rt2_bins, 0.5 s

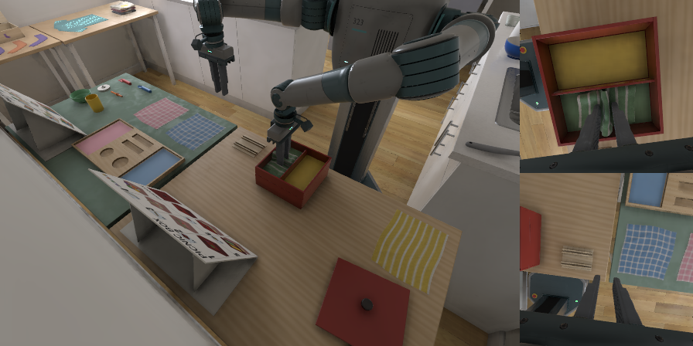R 433 -417 229, 0 0 -100, -1 -100 0, 25. L 481 -99 82, -1 0 -100, 100 1 -1, 22. Base. Camera 1027 232 722, -52 -42 -75, -60 80 -3

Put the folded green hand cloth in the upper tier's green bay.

0 128 128 128 128 128 128 204 128 128 126 128 128 128 211 128 128 128
